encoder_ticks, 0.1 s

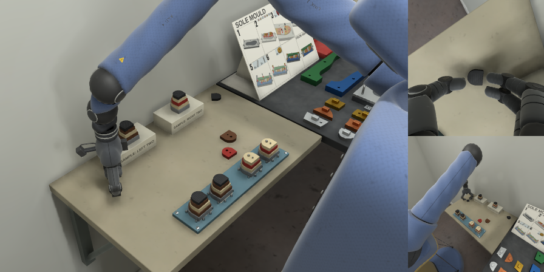R joints 116 -6 -130 93 -46 23 -140, 725 184 27, 0 -1 -100, 86 -51 1, 37, tips 0 -31 159, 15 29 160, -15 29 160. Torso joints 631. Base. Camera -119 675 967, 55 -55 -63, -71 -71 1
3368,1975,566,3106,1520,2314,456,37,0,-31,159,15,29,160,-15,29,160,631,0,0,2048

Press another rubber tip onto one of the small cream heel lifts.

3367,1976,566,3108,1521,2309,459,38,0,-31,159,15,28,160,-15,29,160,631,0,0,2048
